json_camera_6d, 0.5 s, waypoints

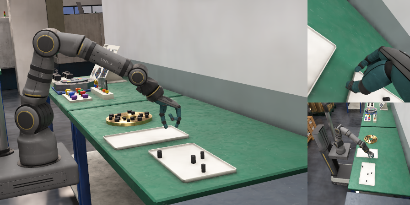R 62 79 1416, 5 98 20, 99 -8 13, 14, tips 13 21 105, 13 58 106, 5 37 63. Base. Camera 441, -5 -98 -20
{"arm": {"position": [0.062, 0.079, 1.416], "rotation": [-0.147, -0.195, 0.970, 0.988, -0.082, 0.134], "gripper": 0.014, "thumb": [0.013, 0.021, 0.105], "index": [0.013, 0.058, 0.106], "middle": [0.005, 0.037, 0.063]}, "base": [0.000, 0.000, 0.000]}

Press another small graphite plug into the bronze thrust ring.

{"arm": {"position": [0.018, 0.123, 1.287], "rotation": [0.013, -0.206, 0.978, 0.998, -0.056, -0.026], "gripper": 0.014, "thumb": [0.013, 0.021, 0.105], "index": [0.013, 0.058, 0.106], "middle": [0.005, 0.037, 0.063]}, "base": [0.000, 0.000, 0.000]}
